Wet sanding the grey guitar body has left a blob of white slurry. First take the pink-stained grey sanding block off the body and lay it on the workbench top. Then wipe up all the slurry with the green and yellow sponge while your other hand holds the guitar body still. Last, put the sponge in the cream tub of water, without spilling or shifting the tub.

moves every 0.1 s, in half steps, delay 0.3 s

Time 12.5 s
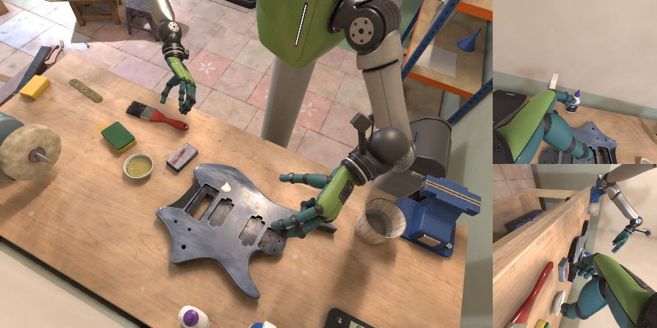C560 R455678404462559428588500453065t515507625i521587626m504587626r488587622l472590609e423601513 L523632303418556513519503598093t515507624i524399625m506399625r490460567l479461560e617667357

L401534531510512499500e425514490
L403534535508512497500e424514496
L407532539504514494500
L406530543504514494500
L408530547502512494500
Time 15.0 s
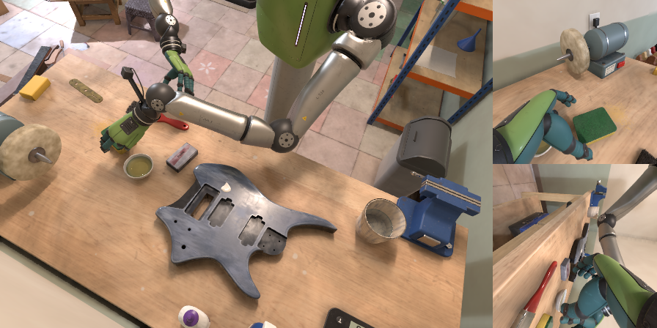C560 R454678409463559428589500455065t515507625i521587626m504587626r488587622l472590609e424602520 L418678372465588532568500574093t515507624i524399625m506399625r490460567l479461560e535660364

L500514502
L498528506t500497500i500503500m500503500
L496540506t500495501r500500499
L498544504498502500500t500485502i499507501m500507500r500500497l500500498
L498536504t500498500i500503500m500504500r500500499l500501500
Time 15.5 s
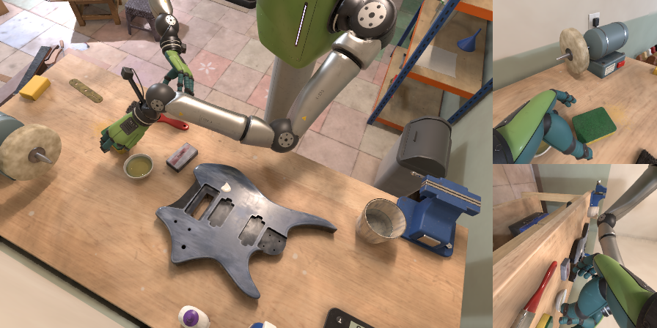C560 R454678409463559428589500455065t515507625i521587626m504587626r488587622l472590609e425602521 L418680372465588532568500574092t515506624i524399625m506399625r490460567l479461560e535660364

L498528504500500500500t500488501i500506501m500506500r500500499l500500499
L500516502t500505499i500499500m501499500r500500501l500500501
hold
Li500498499m500498500
Lt500501499i500500499m500503500
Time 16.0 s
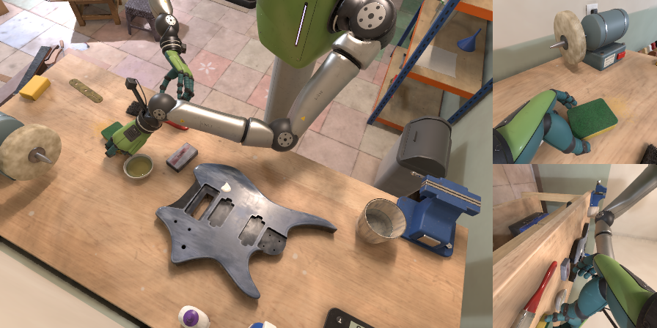C560 R454678409463559428589500455065t515507625i521587626m504587626r488587622l472590609e424602521 L417690374466589532569500573076t515497625i524406626m506406625r490460565l479461559e536664367

Lt500494500i500506500m500509500
Lt500489500i500511500m500512500
Lt500489500i500512500m500512500
Lt500490500i500511500m500512500
Lt500490500i500512500m500512500
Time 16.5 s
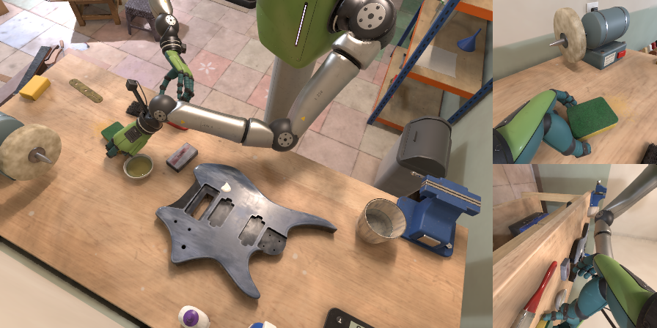C560 R454678409463559428589500455065t515507625i521587626m504587626r488587622l472590609e424602521 L418690374466588532568500573076t515499625i523407625m506409625r490460566l479461559e536664367

Lt500490500i500511500m500505500
Lt500502500i500505500m500506500
Lt500500499i500501499m500502499
Lt501483497i499509498m500510497r500500499l500500499
Lt502463492i498517496m499517494r500500497l500500497
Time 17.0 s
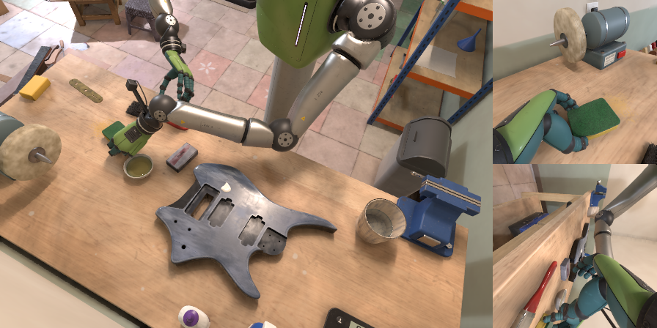C560 R454678409463559428589500455065t515507625i521587626m504587626r488587622l472590609e424602521 L418690374466588532568500573049t515488625i524423626m506424626r490460566l479461559e536664367

Lt504453486i498523494m499523492l501500497
Lt504459485i498523494m499521492r500500497
Lt503472489i499518495m499517494r500500497l501499498
Lt501482494i499514497m500512497l501499498
Lt500489497i499510498m500509498r500500497l500500498
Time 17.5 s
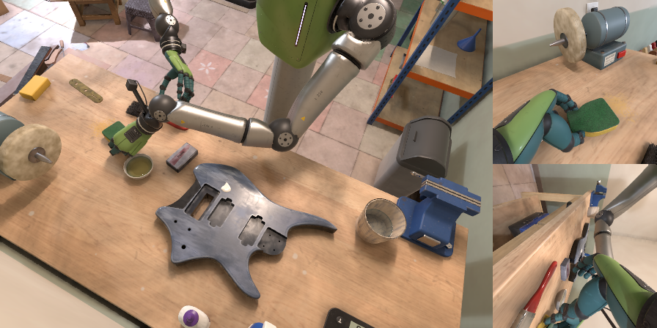C560 R454678409463559428589500455065t515507625i521587626m504587626r488587622l472590609e425602521 L418690374466588532568500573023t516472622i523433624m506434623r490460563l479461557e536664367

Lt500493499i499508499m500508499r500500497l500500498
Lt500494499m499508499l500500498
Lt501494499i500507499m500507499r500499498l500499498
Lt501493499i500506499m500506499
Lt501493499i500505499m500505498r499498500
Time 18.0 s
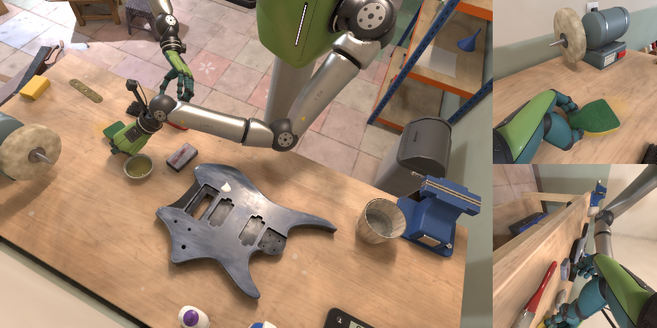C560 R454678409463559428589500455065t515507625i521587626m504587626r488587622l472590609e425602521 L418690374466588532568500573021t515472623i523436625m506437625r490460559l479460554e536664367

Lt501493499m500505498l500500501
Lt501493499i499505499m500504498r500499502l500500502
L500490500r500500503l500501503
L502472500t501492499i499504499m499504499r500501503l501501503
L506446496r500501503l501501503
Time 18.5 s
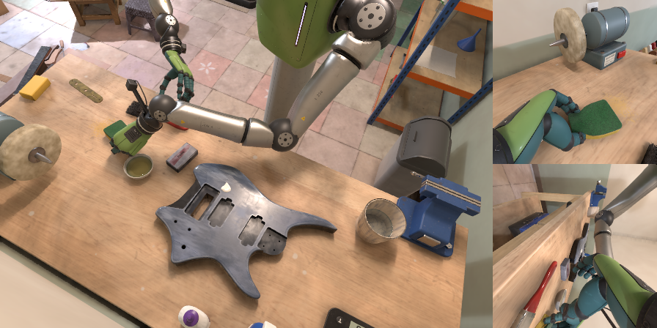C560 R454678409463559428589500455065t515507625i521587626m504587626r488587622l472590609e424602521 L418690373466588532568500573029t515480625i524436626m507437626r490458558l478459553e536664367

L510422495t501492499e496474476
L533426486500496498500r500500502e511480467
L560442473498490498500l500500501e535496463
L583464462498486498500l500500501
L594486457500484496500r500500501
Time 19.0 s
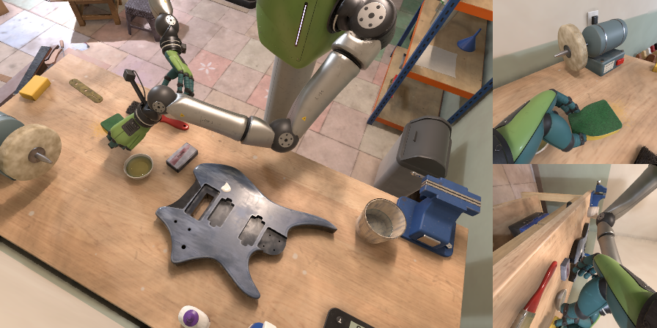C560 R454678409463559428589500455065t515507625i521587626m504587626r488587622l472590609e425602521 L419679373466588532568500573032t514482625i524435626m506436627r490459562l479461557e535661364

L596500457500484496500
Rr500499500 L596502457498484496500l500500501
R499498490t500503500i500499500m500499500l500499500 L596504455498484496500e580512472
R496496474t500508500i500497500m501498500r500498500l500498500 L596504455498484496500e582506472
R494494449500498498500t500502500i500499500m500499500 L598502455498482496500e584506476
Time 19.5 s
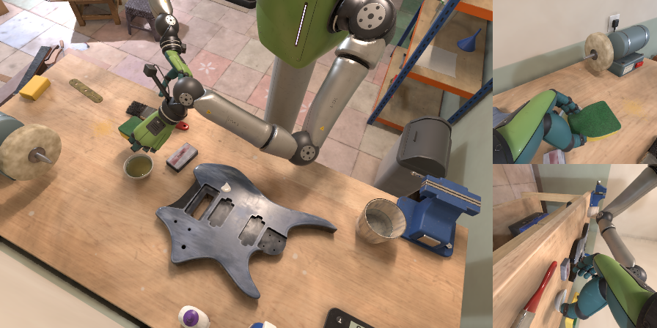C560 R454678409463559428589500455065t515507625i521587626m504587626r488587622l472590609e425603521 L443670362463589526557500582032t514483625i524435626m506436627r490459564l479461558e555665354

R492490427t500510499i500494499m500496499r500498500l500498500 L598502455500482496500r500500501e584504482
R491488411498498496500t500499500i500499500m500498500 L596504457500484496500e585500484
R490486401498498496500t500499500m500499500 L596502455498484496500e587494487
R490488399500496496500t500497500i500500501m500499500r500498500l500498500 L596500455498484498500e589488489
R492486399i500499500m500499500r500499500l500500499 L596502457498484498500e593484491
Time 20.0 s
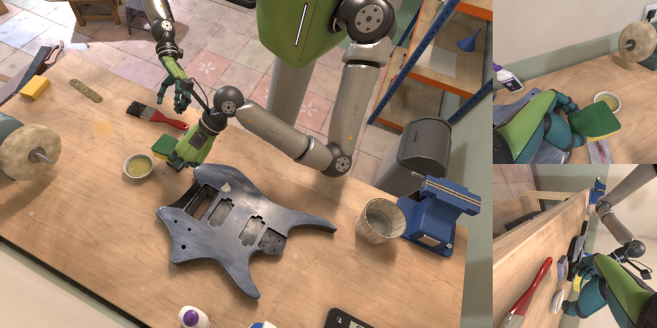C560 R452676399464559428590499455057t515512624i521584625m504585625r488585622l472587609e422602510 L467671351462590519544500590032t514483625i524435626m506436627r490459564l478461559e573666348

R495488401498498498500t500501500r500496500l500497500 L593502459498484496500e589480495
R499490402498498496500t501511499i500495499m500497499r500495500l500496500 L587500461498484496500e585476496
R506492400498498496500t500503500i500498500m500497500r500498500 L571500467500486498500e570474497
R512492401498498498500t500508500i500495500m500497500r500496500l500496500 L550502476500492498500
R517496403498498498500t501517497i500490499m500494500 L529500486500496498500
